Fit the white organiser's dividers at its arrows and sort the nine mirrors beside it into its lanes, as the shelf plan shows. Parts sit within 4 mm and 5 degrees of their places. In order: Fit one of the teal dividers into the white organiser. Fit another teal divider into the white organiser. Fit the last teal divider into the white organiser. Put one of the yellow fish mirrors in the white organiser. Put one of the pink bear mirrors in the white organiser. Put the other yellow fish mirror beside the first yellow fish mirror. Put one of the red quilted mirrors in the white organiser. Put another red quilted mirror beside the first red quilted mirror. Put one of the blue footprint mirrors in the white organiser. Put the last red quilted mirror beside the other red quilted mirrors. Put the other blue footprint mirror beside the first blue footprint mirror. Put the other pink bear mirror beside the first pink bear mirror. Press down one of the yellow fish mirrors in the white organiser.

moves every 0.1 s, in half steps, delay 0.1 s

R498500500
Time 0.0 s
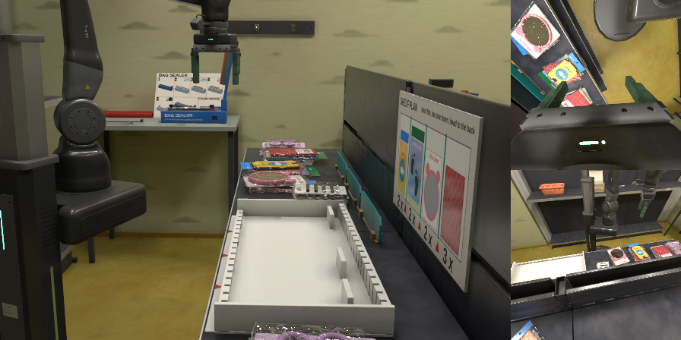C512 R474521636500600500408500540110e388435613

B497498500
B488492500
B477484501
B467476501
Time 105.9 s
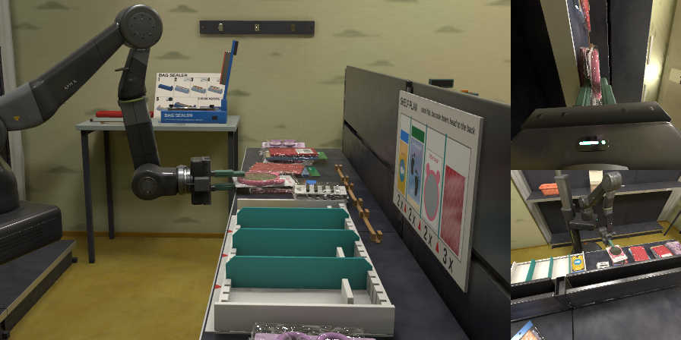C512 R495577588599500513500400500015e430485595

R498500500500500500496
hold
R496500500500500500496
hold
hold
R498498500
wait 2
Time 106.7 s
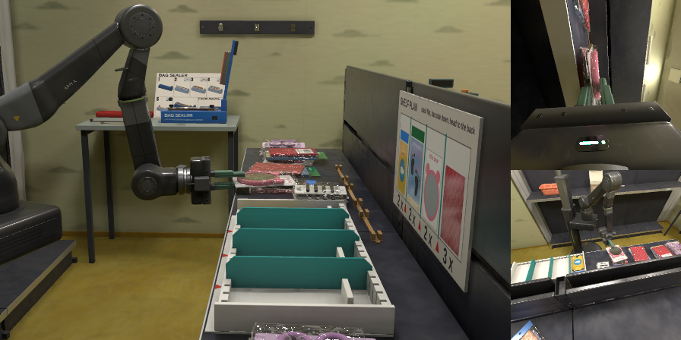C512 R495577588599500513500400500014e430485595

R498492500
R496486498
R496474496
R496464494
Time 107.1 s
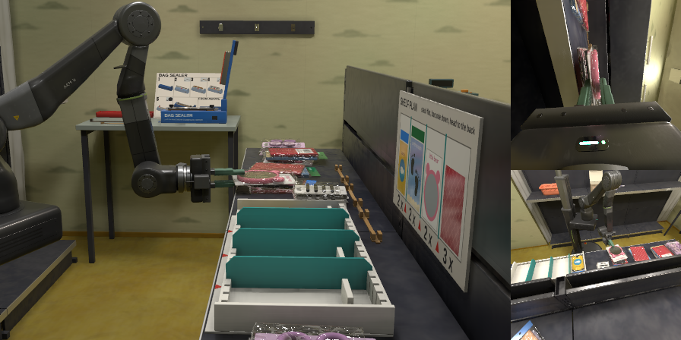C512 R495574588599500513500400500014e429482594

R495458490
R495460482
R497468462500502500500
R498476442500506500500
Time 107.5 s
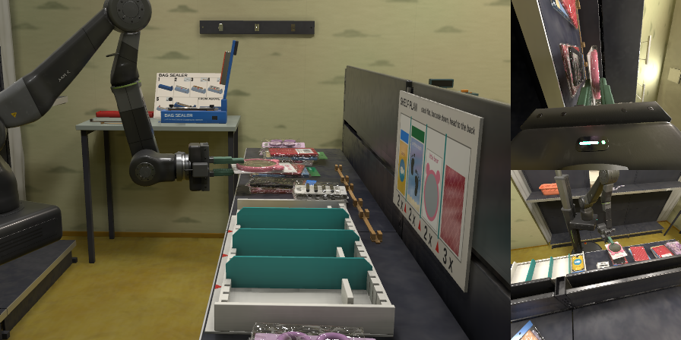C512 R494566583599500513500400500014e425475588

R495484423500506498500
R494488411500506498500
R492488403500508500500
R490486403500508500500
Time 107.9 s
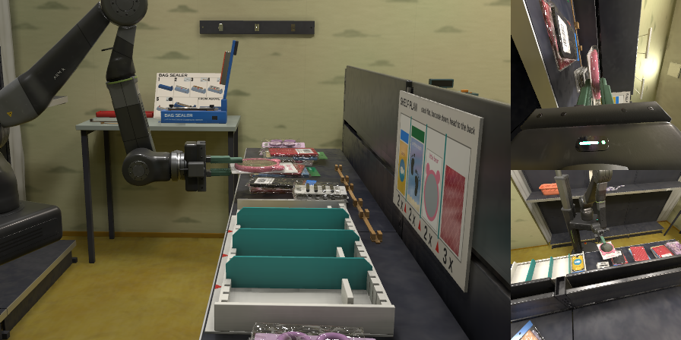C512 R494563565600500508500400500014e427472575

R490488405
R494492407500504500500
R496494408
R496494410500502498500
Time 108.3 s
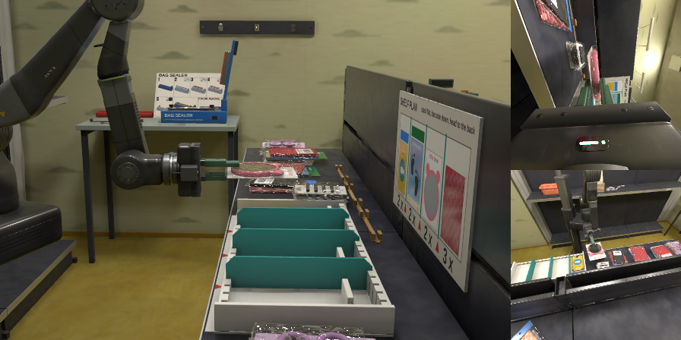C512 R493562544600501505501400500014e427471558

R496496408500502498500
R496500410500504500500
R494498411
R494496411
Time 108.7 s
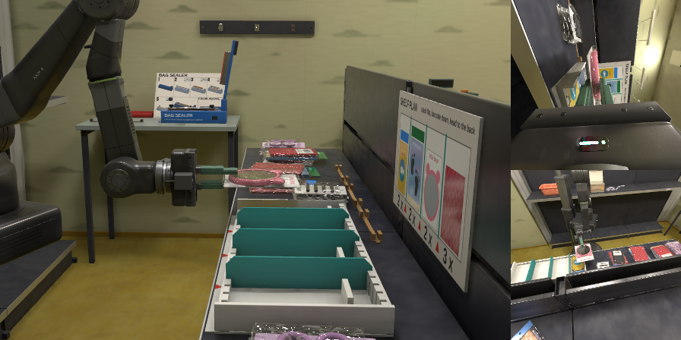C512 R493562525600500503500400500014e426471541

R494498407500502498500
R494500405
R494500405500504500500
R492500405
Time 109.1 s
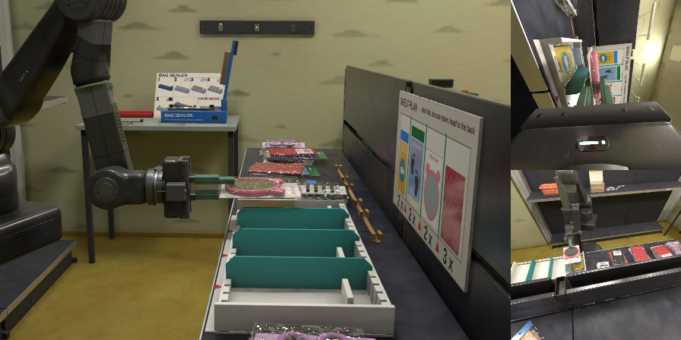C512 R492562504600500501500400500014e422473524

R492500409
R494500411500502500500
R496500412500504500500
R496500410
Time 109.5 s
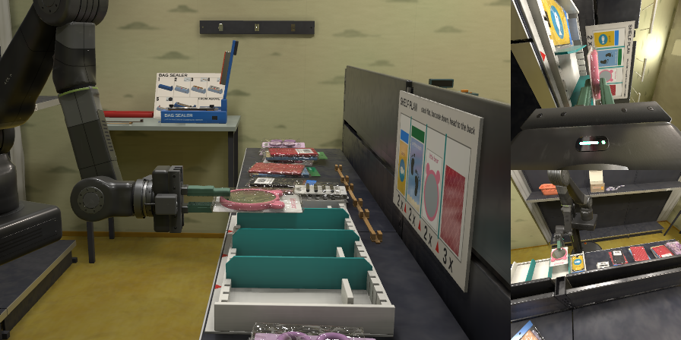C512 R491562484600500500500400499014e417476510

R496498412
R494498415500502500500
R495502427
R498506438498502498500
